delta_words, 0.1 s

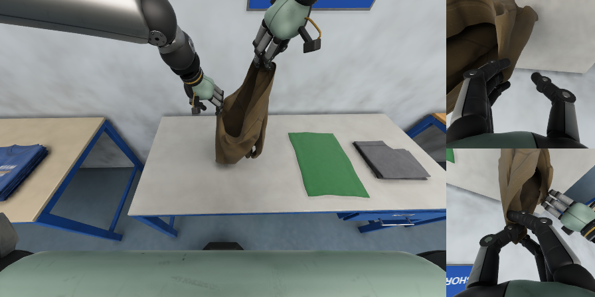R 110 174 438, -22 91 36, -85 0 -52, 0, tips 0 -2 142, 23 -13 140, 0 11 150, -23 -12 140. L -47 339 458, 24 91 35, -97 19 18, 40, tips 0 28 145, 23 -26 148, 0 -30 148, -23 -26 148. Base. Head 0 52. Camera 1578, 0 79 61, 100 0 0

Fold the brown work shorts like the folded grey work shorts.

R up 1 tipaway 0t500520487i500499499m500473488r500497499 L right 0 open 40t500519500i500483499m500477496r500476498 B500500500 E500500
